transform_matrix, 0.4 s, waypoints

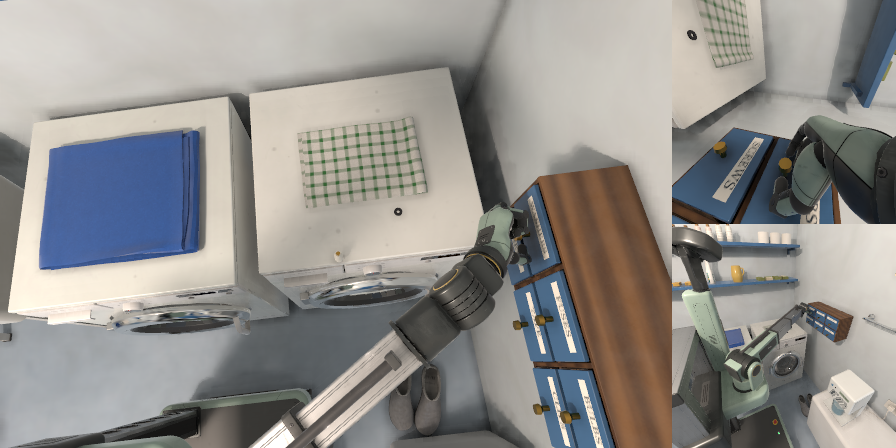R 813 500 299, 85 0 -53, 0 100 0, 20, tips 16 23 107, 17 71 108, 6 43 75, -10 41 66. Camera 495 321 1034, -2 32 -95, 99 -11 -6
matrix: -0.534 -0.003 0.846 0.813 -0.005 1.000 0.000 0.500 -0.846 -0.004 -0.534 0.299; gripper: 0.020; thumb: 0.016 0.023 0.107; index: 0.017 0.071 0.108; middle: 0.006 0.043 0.075; ring: -0.010 0.041 0.066

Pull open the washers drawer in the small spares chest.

matrix: -0.534 -0.003 0.846 0.813 -0.005 1.000 0.000 0.499 -0.846 -0.004 -0.534 0.300; gripper: 0.018; thumb: 0.016 0.025 0.106; index: 0.017 0.069 0.108
